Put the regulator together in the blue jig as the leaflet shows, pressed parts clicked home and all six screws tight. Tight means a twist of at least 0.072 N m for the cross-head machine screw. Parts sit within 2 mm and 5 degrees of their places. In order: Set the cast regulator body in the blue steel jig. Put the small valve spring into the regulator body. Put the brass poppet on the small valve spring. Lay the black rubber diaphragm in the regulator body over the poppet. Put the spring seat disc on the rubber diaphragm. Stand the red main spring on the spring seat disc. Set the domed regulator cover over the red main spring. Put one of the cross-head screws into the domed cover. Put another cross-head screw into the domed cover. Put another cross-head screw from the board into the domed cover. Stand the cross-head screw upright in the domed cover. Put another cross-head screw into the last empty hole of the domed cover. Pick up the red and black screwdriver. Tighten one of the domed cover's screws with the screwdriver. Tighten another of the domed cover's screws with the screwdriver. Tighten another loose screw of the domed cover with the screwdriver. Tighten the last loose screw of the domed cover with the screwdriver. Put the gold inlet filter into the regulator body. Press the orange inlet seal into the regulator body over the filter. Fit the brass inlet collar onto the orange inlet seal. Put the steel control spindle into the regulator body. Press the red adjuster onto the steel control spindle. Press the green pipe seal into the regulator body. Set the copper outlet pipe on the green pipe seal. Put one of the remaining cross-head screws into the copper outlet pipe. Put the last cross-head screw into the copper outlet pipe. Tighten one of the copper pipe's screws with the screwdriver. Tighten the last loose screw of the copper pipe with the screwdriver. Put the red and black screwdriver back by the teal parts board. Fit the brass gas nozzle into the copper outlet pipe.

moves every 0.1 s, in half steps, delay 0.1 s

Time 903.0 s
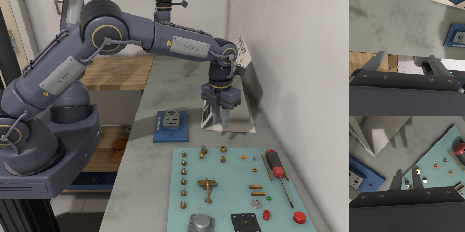C528 R535612423506600505565500424022e461532392 L486572542500600500498500400110e410504522

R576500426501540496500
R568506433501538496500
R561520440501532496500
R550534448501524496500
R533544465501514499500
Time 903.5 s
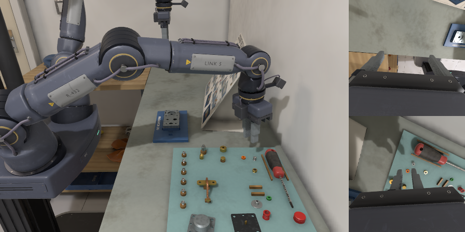C528 R551615407509600504541500409022e468544391 L486572542500600500498500400110e410504522

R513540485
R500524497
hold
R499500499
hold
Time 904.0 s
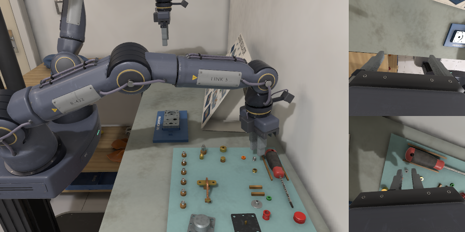C528 R554622404510599504537500407022e471552390 L486572542500600500498500400110e410504522

hold
hold
R490488496499504501500
R482480490497510506500
R458482477497516511500
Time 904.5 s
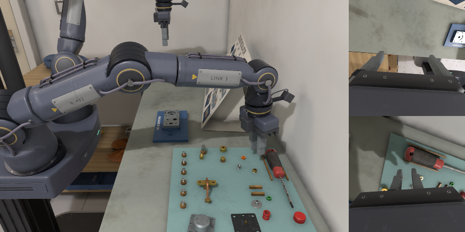C528 R553621404509600503535500406022e471551390 L486572542500600500498500400110e410504522

R441494468496518516500
R448506470497516511500
R469514483497508506500
R486512491
hold
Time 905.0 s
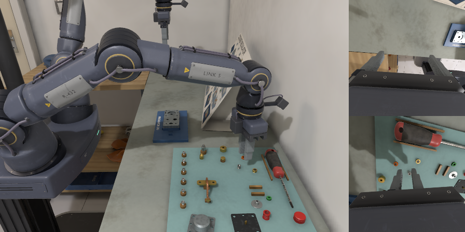C528 R543622398501600500524500403022e468543387 L486572542500600500498500400110e410504522

hold
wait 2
R497494497501504501500
R494488497501510501500
R486486491500516500500
R477492486500520500500
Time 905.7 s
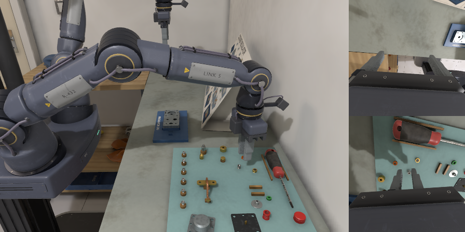C528 R543621398500600500520500402022e467542386 L486572542500600500498500400110e410504522

R477502486500516500500
R486512491
R493510496
R497504497
hold
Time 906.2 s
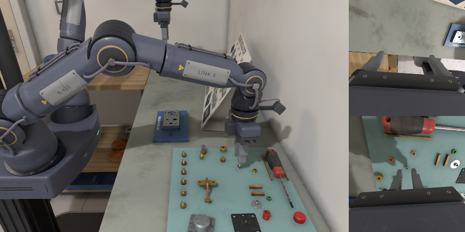C528 R539622396500600500511500401022e465539385 L486572542500600500498500400110e410504522

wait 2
R499512499
R499524499
R497530500
R497524500501500499491
R499514499
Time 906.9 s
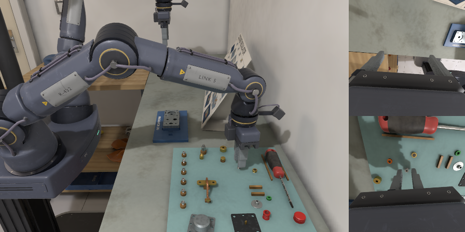C528 R539626396500600500512500401022e466541385 L486572542500600500498500400110e410504522

R499506499
hold
hold
R499498499500500500487
hold
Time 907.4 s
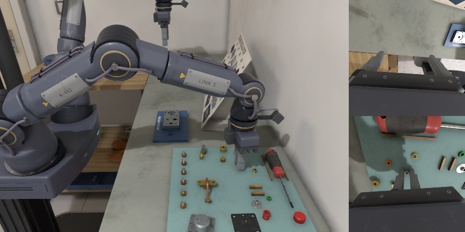C528 R539628396500600500512500401013e466541384 L486572542500600500498500400110e410504522

hold
R497498500
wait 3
R499482499
R497460500
R493430507
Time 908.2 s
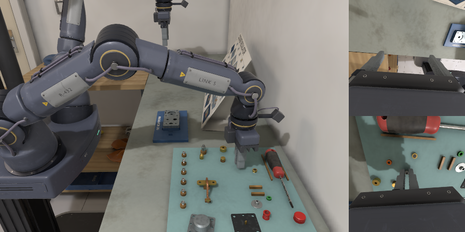C528 R539626396500600500512500401009e466541384 L486572542500600500498500400110e410504522

R484416518500498500500
R469428545500496500500
R451456573499494501500
R440480590499494501500
R437492593500496500500
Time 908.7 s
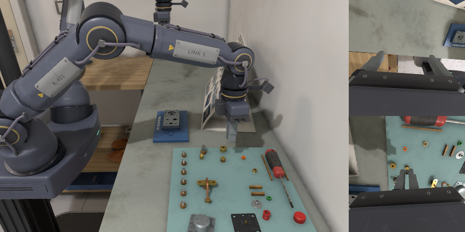C528 R531610409500600500515500401009e458528389 L486572542500600500498500400110e410504522

R438498591500496500500
R437498596
R437500596500496500500
R438498594503496500500
R438498594501496501500
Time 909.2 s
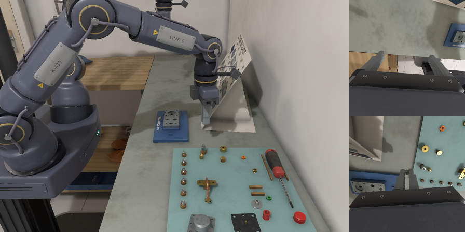C528 R517611431501600499518499402009e453522397 L486572542500600500498500400110e410504522

R438498591500496500500
R438500591500496500500
R437498593501496499500
R437502596501496501500
R440508593501496501500
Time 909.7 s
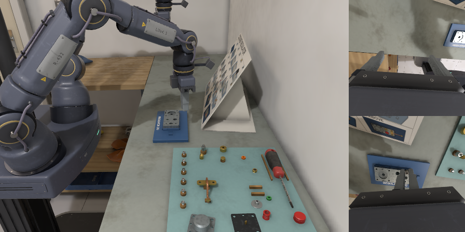C528 R501610456501600500521500402009e447519408 L486572542500600500498500400110e410504522

R446526582500496500500
R451544570501496499500
R470550541
R487542515
R499524499
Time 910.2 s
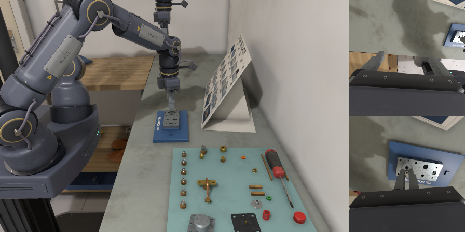C528 R491619473501600500524500403009e445522421 L486572542500600500498500400110e410504522

hold
hold
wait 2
R499500499
R499504499
R499508499
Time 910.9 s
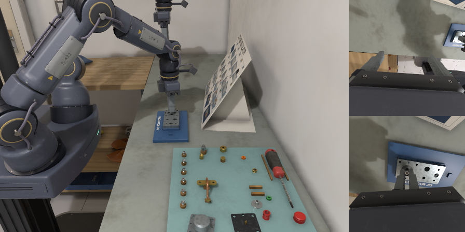C528 R491622473501600500524500403009e446524422 L486572542500600500498500400110e410504522

R497508497
R497506497
R497506497
R499504499
hold
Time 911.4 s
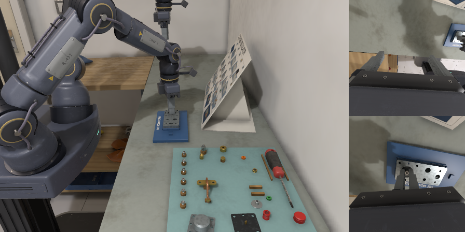C528 R491624473500600500524500403009e446524422 L486572542500600500498500400110e410504522

R499498499
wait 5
R499498499500500500514
R499498499500500500508
hold
hold
hold
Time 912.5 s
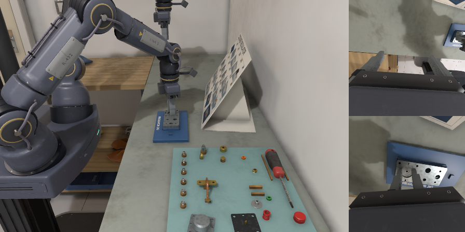C528 R491624473500600500524500403017e446524422 L486572542500600500498500400110e410504522

hold
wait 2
R499480499
R500460494500500500509
R513444473
R526444446
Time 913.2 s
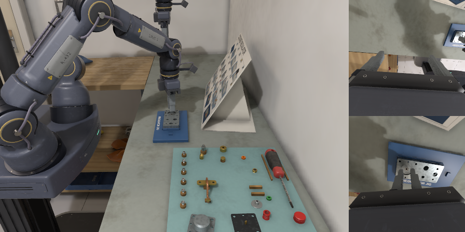C528 R491619472500600500524500403017e445523421 L486572542500600500498500400110e410504522

R542458420
R549480404
R556494397
R559498394
R555500396
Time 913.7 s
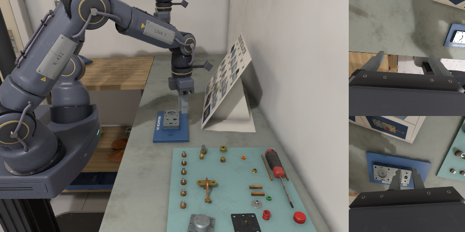C528 R503612451500600500524500403026e447519408 L486572542500600500498500400110e410504522

R555498396
R553498397
R556500394
R555500399
R556504397
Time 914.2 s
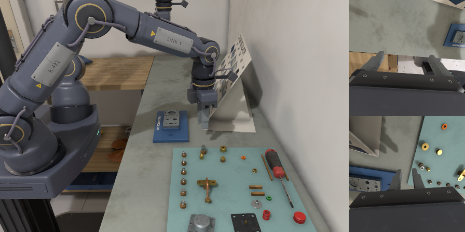C528 R518612424500600500524500403026e452521395 L486572542500600500498500400110e410504522

R552518401
R547532411
R532540441
R513540473
R501526493
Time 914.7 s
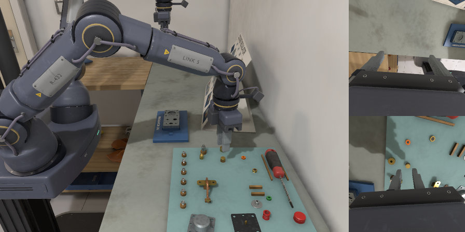C528 R529620404500600500524500403026e459530386 L486572542500600500498500400110e410504522

hold
hold
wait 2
R497510500
R497522500
R497530500
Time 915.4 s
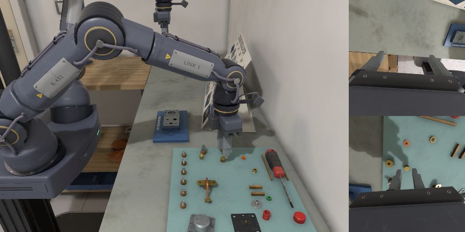C528 R529622404500600500524500403026e460530386 L486572542500600500498500400110e410504522

R499524499500500500491
R499516499
R497506497
hold
hold
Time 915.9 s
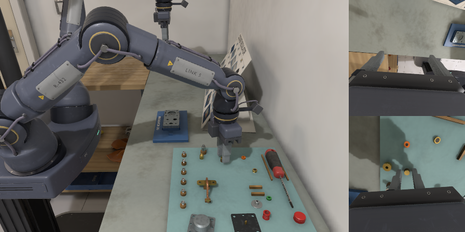C528 R529627404500600500524500403026e461533386 L486572542500600500498500400110e410504522

hold
R499500499500500500490
hold
hold
hold
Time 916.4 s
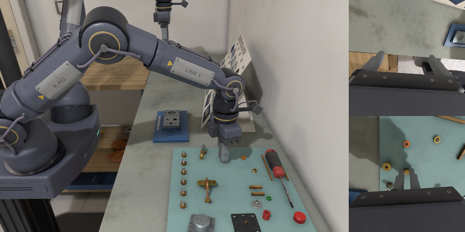C528 R529627404500600500524500403013e461533386 L486572542500600500498500400110e410504522

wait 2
R497482500
R497462500
R496432507500498500500
R489416517500496500500
R473426546500494500500
R456454575500494500500
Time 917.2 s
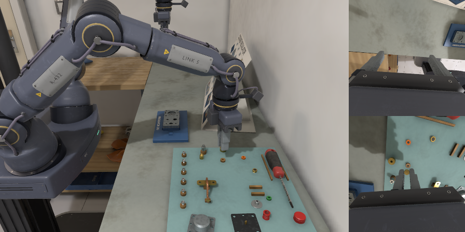C528 R528613406500600500526500403013e456525387 L486572542500600500498500400110e410504522

R446480593500494500500
R443492596
R443498596500496500500
R444498594501496501500
R444498594501494501500
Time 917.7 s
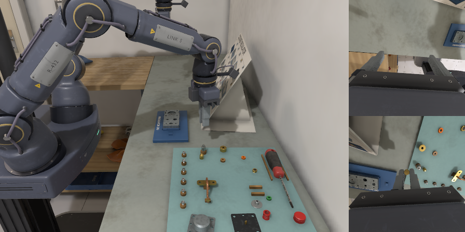C528 R515610430500600500530499405013e450520397 L486572542500600500498500400110e410504522

R443498596
R443498596500496500500
R444498594500496500500
R446502593500494500500
R447508592501494499500
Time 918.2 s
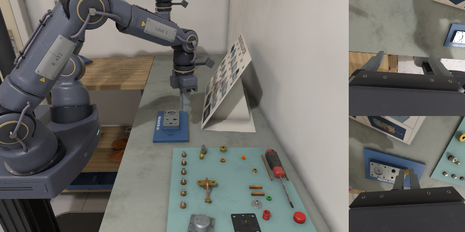C528 R502609453500600500533500406013e447518407 L486572542500600500498500400110e410504522

R448524587
R457540573503498500500
R473548544501498501500
R489542517
R497522500
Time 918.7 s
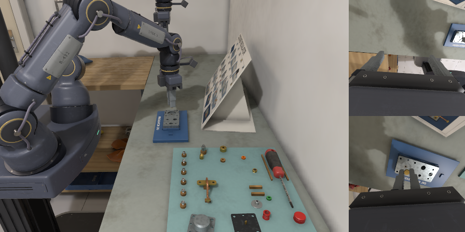C528 R491617473500600500536500407013e445522420 L486572542500600500498500400110e410504522

R499508496
hold
hold
hold
R499500499
R499504499499500499500
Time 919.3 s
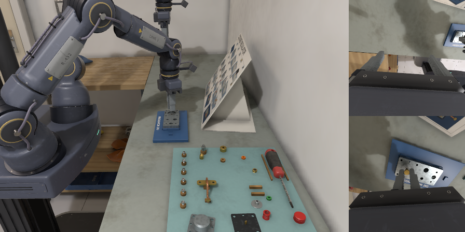C528 R491620473500600500537500407013e446523420 L486572542500600500498500400110e410504522

R497508497
R497508497
R499508499
R499508499
R499508499
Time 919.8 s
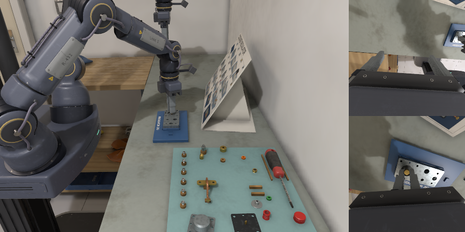C528 R491622473500600500537500407013e446524421 L486572542500600500498500400110e410504522

R497508497
R497506497
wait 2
R499498499500500500514
R499498499500500500508
hold
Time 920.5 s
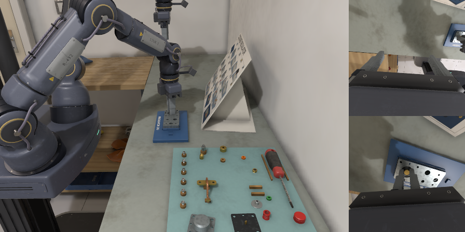C528 R491624473500600500537500407013e447525421 L486572542500600500498500400110e410504522

hold
hold
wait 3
R499482499
R500462494500502500500
R506444475501510499500
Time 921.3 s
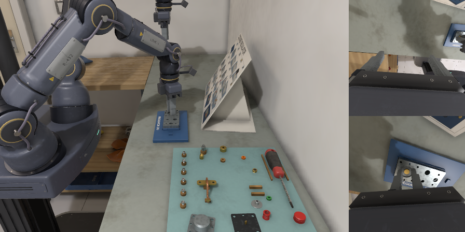C528 R491623473500600500537500407021e446524421 L486572542500600500498500400110e410504522

R513442451500518500500
R523458421500526500500
R530480405500528500503
R535494393500528500500
R533498391500526500500
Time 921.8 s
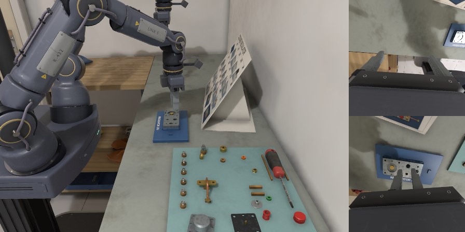C528 R496612456501600500518500402021e444516408 L486572542500600500498500400110e410504522

R533498391500524500500
R535498390500524500496
R535498390500524500500
R533500394500524500500
R535498390500524500500
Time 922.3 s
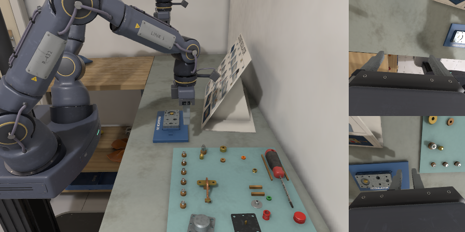C528 R506612429500600500497500400020e445515395 L486572542500600500498500400110e410504522

R535498390500524500500
R535498393500524500500
R533500391500524500500
R535500393500524500500
R535498393500524500500
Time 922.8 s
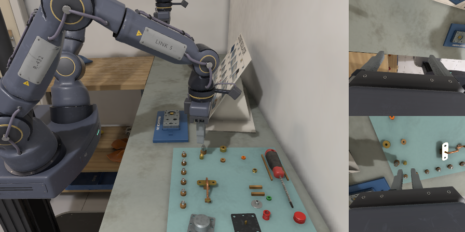C528 R514612404500600500477500403020e447516386 L486572542500600500498500400110e410504522

R535498393499524499500
R535500390499524499500
R533500391500524500500
R533500391500526500500
R533500391500526500500
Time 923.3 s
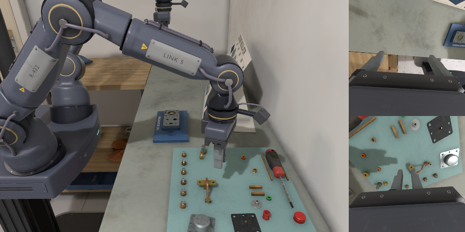C528 R524612373500600500455500411020e452524375 L486572542500600500498500400110e410504522

R535504396500524500500
R533520400499522499500
R528536411499520499500
R516544445
R506538477
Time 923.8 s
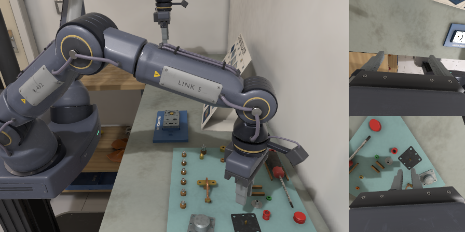C528 R532616350500600500439500421020e459534368 L486572542500600500498500400110e410504522

R500522497
hold
hold
hold
hold
R497514500500502500500
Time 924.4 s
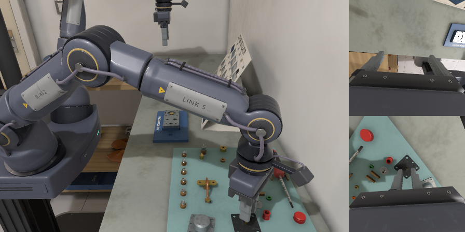C528 R533621347500600500438500421020e461538366 L486572542500600500498500400110e410504522

R496528501
R496534501
R499530501500500500489
R499518501
R499508501
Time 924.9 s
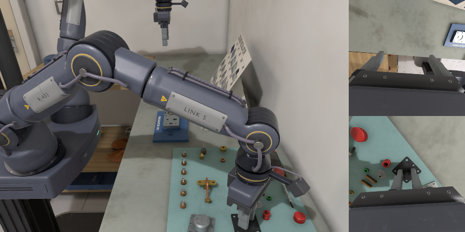C528 R533628348500600500437500422020e462540366 L486572542500600500498500400110e410504522

R497500500
hold
R499498499500500500493
hold
hold
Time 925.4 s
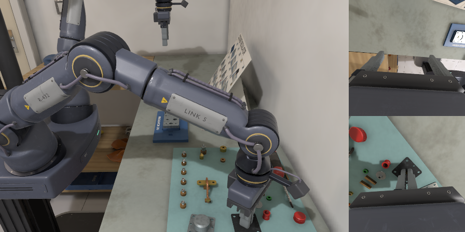C528 R533629348500600500437500422004e462540366 L486572542500600500498500400110e410504522

R497498500
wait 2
R497480500500498500500
R497456503500494500500
R496426513500484500500
R490412527500472500500
R480430551500464500500
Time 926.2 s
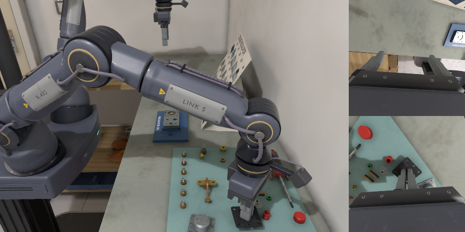C528 R532618349500600500444500417004e459534367 L486572542500600500498500400110e410504522

R471460576500462500500
R465484596500462500500
R464494606500462500500
R462498610500464500500
R461498611500464500500
